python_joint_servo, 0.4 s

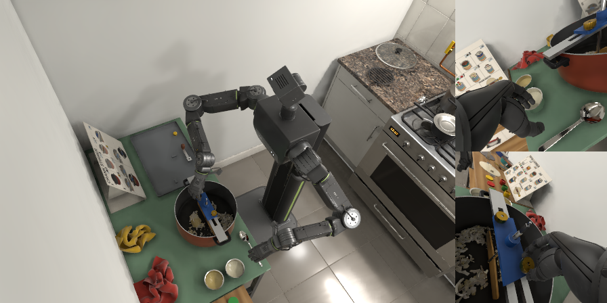R joints 78 29 -96 108 48 -57 52, 492 15 177, 0 0 -100, 78 63 0, 4, tips 0 27 105, 25 51 106, 5 37 62, -8 34 56, -18 33 50. L joints -35 50 24 125 58 -55 16, 371 357 123, 0 -24 -97, -100 0 0, 35, tips 13 -15 105, 18 -63 105, 3 -63 105, -10 -64 102, -24 -66 92. Torso joints 819. Base. Camera 820 720 1620, -33 -49 -81, -88 48 6
right.servo_j([1.366, 0.512, -1.671, 1.890, 0.833, -0.988, 0.910])
right.gripper.move(0.004)
right.move_thumb(0.000, 0.027, 0.105)
right.move_index(0.025, 0.051, 0.106)
right.move_middle(0.005, 0.037, 0.062)
right.move_ring(-0.008, 0.034, 0.056)
right.move_little(-0.018, 0.033, 0.050)
left.servo_j([-0.614, 0.869, 0.413, 2.174, 1.004, -0.963, 0.281])
left.gripper.move(0.035)
left.move_thumb(0.013, -0.015, 0.105)
left.move_index(0.018, -0.063, 0.105)
left.move_middle(0.003, -0.063, 0.105)
left.move_ring(-0.010, -0.064, 0.102)
left.move_little(-0.024, -0.066, 0.092)
torso.move(0.819)
base.move(0.000, 0.000, 0.000)

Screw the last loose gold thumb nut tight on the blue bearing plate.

right.servo_j([1.367, 0.512, -1.671, 1.891, 0.833, -0.989, 0.911])
right.gripper.move(0.000)
right.move_thumb(0.013, 0.031, 0.103)
right.move_index(0.016, 0.045, 0.103)
right.move_middle(0.005, 0.036, 0.061)
right.move_little(-0.018, 0.033, 0.051)
left.servo_j([-0.614, 0.869, 0.413, 2.175, 1.004, -0.963, 0.282])
left.gripper.move(0.036)
left.move_thumb(0.013, -0.015, 0.104)
left.move_index(0.018, -0.062, 0.105)
left.move_ring(-0.010, -0.063, 0.102)
